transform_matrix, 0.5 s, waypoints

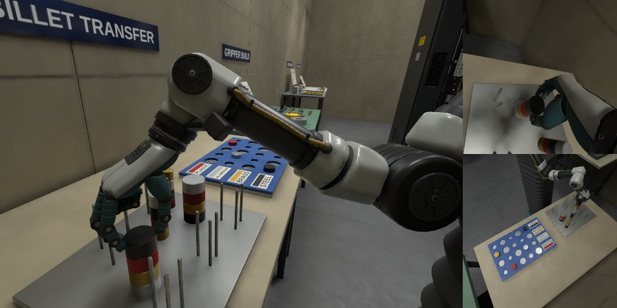R 560 -117 108, -1 0 -100, 80 60 -1, 41, tips 15 18 124, 24 75 125, 6 75 126, -10 40 66, -22 39 59. Base. Camera 406 158 339, 7 -94 -34, -100 -8 3
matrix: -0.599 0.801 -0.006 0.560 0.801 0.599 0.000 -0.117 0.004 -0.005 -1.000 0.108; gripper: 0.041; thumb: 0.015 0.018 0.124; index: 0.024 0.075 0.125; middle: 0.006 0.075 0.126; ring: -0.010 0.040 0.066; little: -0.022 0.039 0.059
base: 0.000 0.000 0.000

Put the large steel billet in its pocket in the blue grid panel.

matrix: -0.599 0.801 -0.006 0.560 0.801 0.599 -0.002 -0.117 0.002 -0.006 -1.000 0.103; gripper: 0.022; thumb: 0.020 0.063 0.106; index: 0.021 0.051 0.118; middle: 0.005 0.052 0.116; ring: -0.010 0.040 0.063; little: -0.021 0.039 0.056
